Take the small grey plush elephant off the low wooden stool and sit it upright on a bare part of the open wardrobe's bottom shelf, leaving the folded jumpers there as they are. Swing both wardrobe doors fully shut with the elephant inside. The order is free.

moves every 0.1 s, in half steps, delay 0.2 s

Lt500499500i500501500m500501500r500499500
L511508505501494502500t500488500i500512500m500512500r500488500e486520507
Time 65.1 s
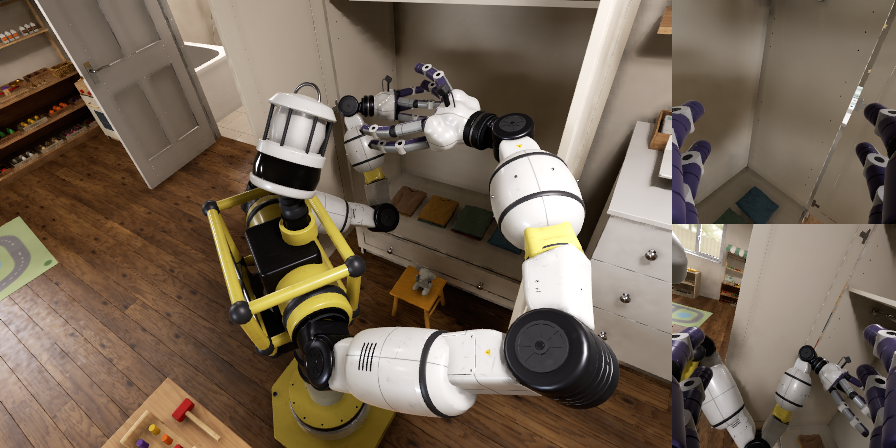C543 R515634500436507576571466562202t529383735i529616735m471616735r471384735e551647321 L561698615599507492493480402202t529617735i529383734m471383734r471617734e497786553

L530522511505488505500t500488500i500512500m500512500r500488500e477536503
L548540515510480511500t500490500i500511500m500511500r500489500
L557548518513478513500t500494500i500511500m500511500r500489500
L559556520516476520500t500495500i500511500m500511500r500489500
L553562521514478526500t500495500i500511500m500511500r500489500
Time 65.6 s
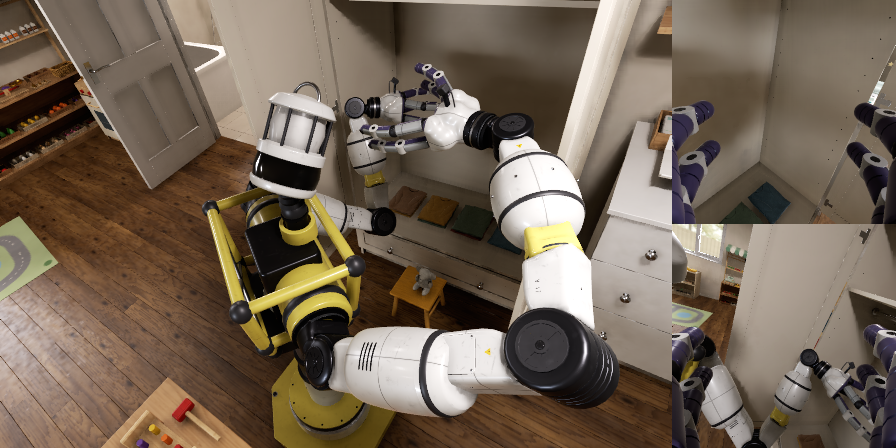C543 R515634500436507576571466562202t529383735i529616735m471616735r471384735e551647321 L568703618599513502504485401180t529603735i529398735m471398735r471602735e494791554

L543566518515478530500t500493500i500511500m500511500r500489500
L538572513515480532500t500492500i500511500m500511500r500489500
L527578508515482530500t500492500i500504500m500504500r500496500
L518584504515482530500t500491500i500504500m500504500r500496500
L507594497515482530500t500491500
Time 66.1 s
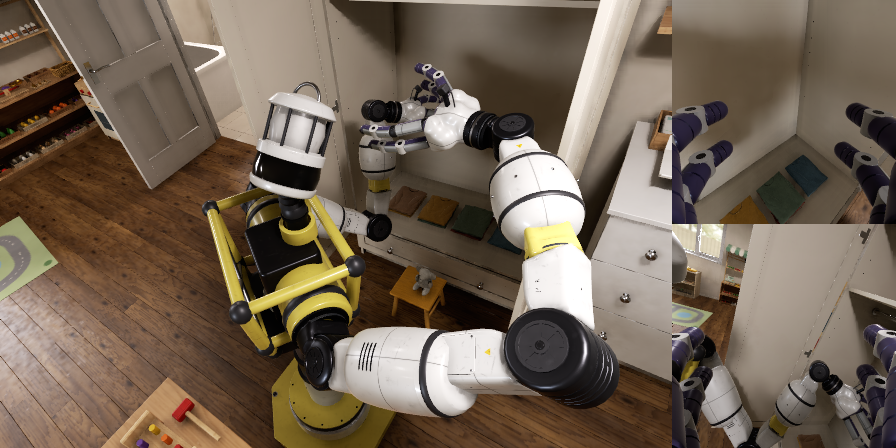C543 R515634500436507576571466562202t529383735i529616735m471616735r471384735e551646321 L580721623591536523524502403151t529592735i529416735m471416735r471584735e489797555

L496598491516484528500t500499500i500508500m500508500r500492500
L483604486518484527500t500489501i500524500m500524500r500476500
L472606481518486527500t500497500i500506500m500506500r500494500
L465600475515488524500t500499500i500492500m500492500r500508500e439562488
L457596471513488522500t500504499e437560487
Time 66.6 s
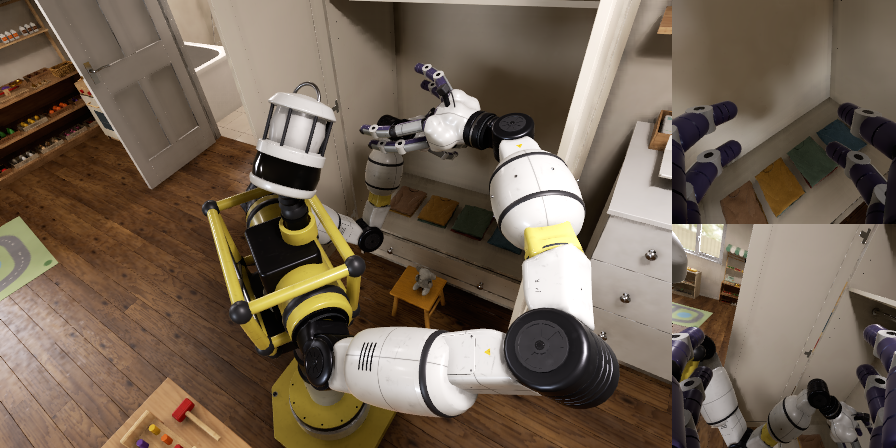C543 R515634500436507576570466562202t529383735i529616735m471616735r471384735e551647321 L578747623574552544536525410121t529578736i529432735m471432735r471568735e479809553

L452598468514490520500e430562481
L451596466512492517500e426560474
L449594465509492514500e423558471
L449592463506492510500e418556466
L450596457504494507500e409556458
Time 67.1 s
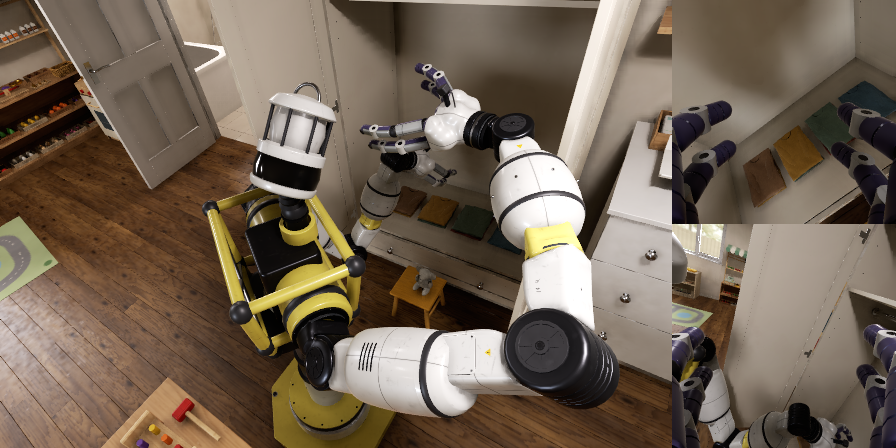C543 R515634500436507576571466562202t529383735i529616735m471616735r471384735e551647321 L566772615560555558539543419137t529581735i529419735m471419735r471581735e461826548

L453594454503496503500e402552454
L454592452500496500500e400548452
L454594452497496497500e397542449
L456592451495498497500
L459590449495500495500
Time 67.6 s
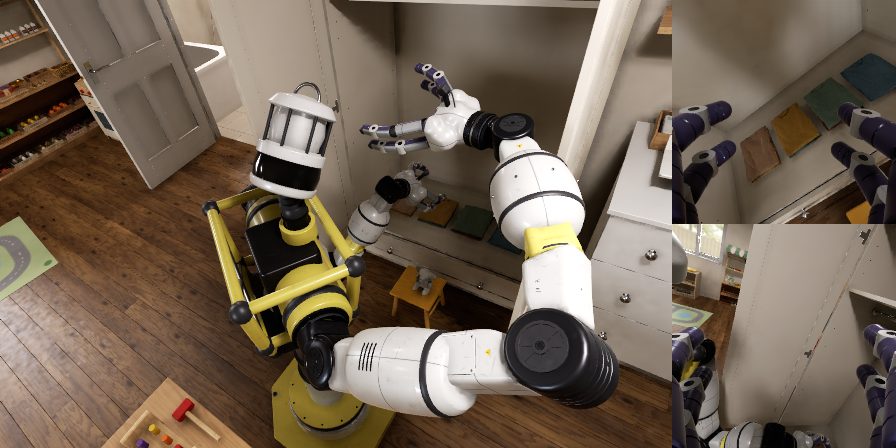C543 R515634500436507576571466562202t529383735i529616735m471616735r471384735e551647321 L553797604555554563543547423137t529581735i529419735m471419735r471581735e435841537

L458592445493500494500e385526446
L458590443492502492500e384518452
L460590443490502491500e383512454
L459588441487504493500e385506454
L459586441487504493500e388498459
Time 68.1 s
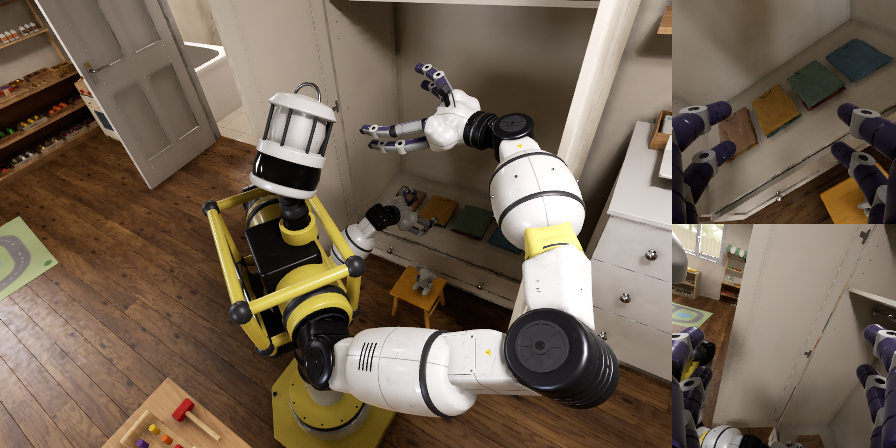C543 R515634500436507576571466562202t529383735i529616735m471616735r471384735e551647321 L542820590558554561546540421137t529581735i529419735m471419735r471581735e406848523

L459584441485504492500e388494461
L459584437485506492500e391488464
L458582435485506494500e392484468
L458578433483506494500e400480472
L457576430481506495500e406478472
